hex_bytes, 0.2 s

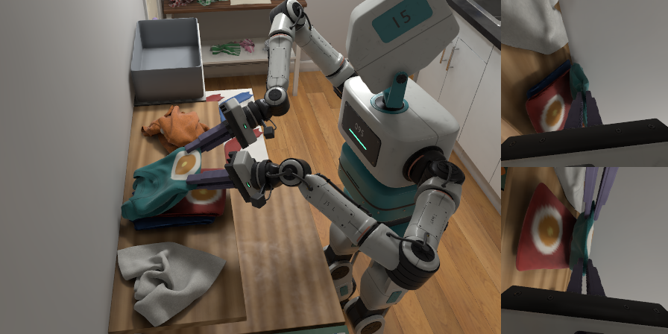R -153 761 934, -87 35 -35, -36 -93 -5, 9. L -136 762 815, -91 34 25, -37 -93 -5, 9. Base. Camera 2006, 0 66 75, 100 0 0

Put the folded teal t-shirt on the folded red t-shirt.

8177687BE7B38007E2F0F7E27697C07A87F980FF01800800800
